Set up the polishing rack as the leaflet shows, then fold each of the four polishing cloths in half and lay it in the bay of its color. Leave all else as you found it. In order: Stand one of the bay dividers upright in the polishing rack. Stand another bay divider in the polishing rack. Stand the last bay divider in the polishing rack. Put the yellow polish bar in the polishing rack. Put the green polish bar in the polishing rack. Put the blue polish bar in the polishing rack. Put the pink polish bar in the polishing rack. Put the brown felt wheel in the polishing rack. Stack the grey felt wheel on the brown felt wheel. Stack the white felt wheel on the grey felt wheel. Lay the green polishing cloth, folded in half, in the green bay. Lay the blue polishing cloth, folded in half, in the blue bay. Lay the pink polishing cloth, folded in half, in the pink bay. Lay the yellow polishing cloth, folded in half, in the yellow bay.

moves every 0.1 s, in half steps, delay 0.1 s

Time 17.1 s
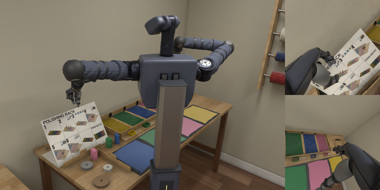C522 R556622682500600500486500599096t515488623i521606624m504606625r487607622l472604602e638581659 L403667610500600500559500419032t515476624i524430625m506429625r490460566l479461559e426583518

R571520507 L524578455500480500500e523556475
R573520506 L526580456499480501500i500499501e512540487
R571520505 L523584462499480501500e503540494
R568520505 L521588470500480500500
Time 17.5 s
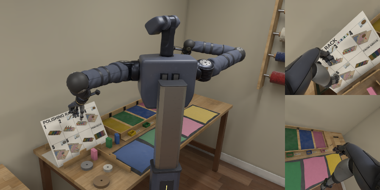C522 R574627684500600500486500599096t515488623i521606624m504606625r487607622l472604602e656589643 L409688599500600500572500431036t515478624i524427626m506428625r490460567l478461560e431598512

R555518504 L516576479499484499500e489544506
R534510501 L509548487e477512517
R520506502 L503530494e485506511
R516506503 L500524497e492510506
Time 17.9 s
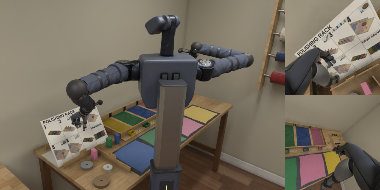C522 R582630684500600500486500599096t515488623i521606624m504606625r487607622l472604602e662593634 L411699596500600500577500436035t515478624i524428626m506428625r490460567l478461560e430604514

R516506503 L500522494499500501500e489508509
R517504502 L491516489496498504500e440462546
R516504501 L492516491e386422610
R513506504 L507524501501500499500e387438630
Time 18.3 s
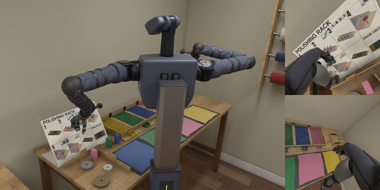C522 R587631684500600500486500599096t515488623i521606624m504606625r487607622l472604602e664595630 L410704593498600498577500436036t515478624i524428626m506428625r490460567l478461560e416597526

R513506506 L510528507504500496500e432480594
R519506503 L504528501e455500575
R534508498 L504544493e444516611
R544510499 L507562490e440538642
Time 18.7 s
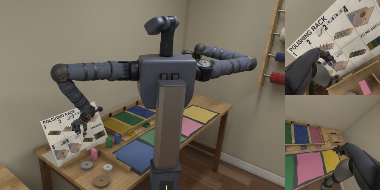C522 R590633686500600500486500599096t515488623i521606624m504606625r487607622l472604602e666596627 L411710594500600500577500436036t515478624i524428626m506428625r490460567l478461560e405594541

R546514503 L507568495e458556634
R540514506 L504560501
R531510504 L504546501
R518504500 L503524500
